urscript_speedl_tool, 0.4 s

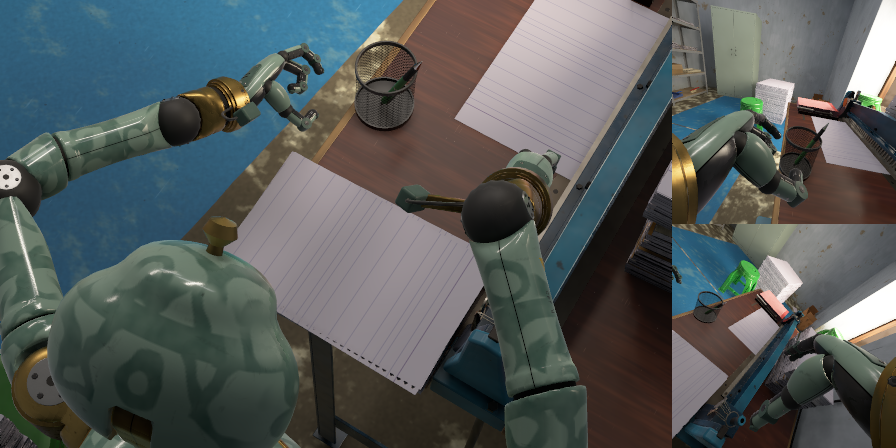R 161 969 464, 0 100 0, 54 0 84, 81, tips 13 -10 103, 18 89 104, 3 90 105. L -31 1175 725, 83 56 -5, -11 7 -99, 32, tips 13 -8 92, 13 -70 93, 6 -37 62. Camera 1309, -1 91 42, 100 1 0

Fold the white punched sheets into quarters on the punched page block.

speedl(in_tool([-0.001, 0.001, 0.000, 0.00, 0.00, 0.00]), a=5) # right
rq_move(0) # right
set_thumb([0.000, 0.000, 0.000]) # right
set_index([0.000, 0.000, 0.000]) # right
set_middle([0.000, 0.000, 0.000]) # right
speedl(in_tool([-0.064, 0.080, -0.015, -0.34, -0.46, 0.28]), a=5) # left
rq_move(152) # left
set_thumb([0.000, 0.000, 0.000]) # left
set_index([0.000, 0.000, 0.000]) # left
set_middle([0.000, 0.000, 0.000]) # left
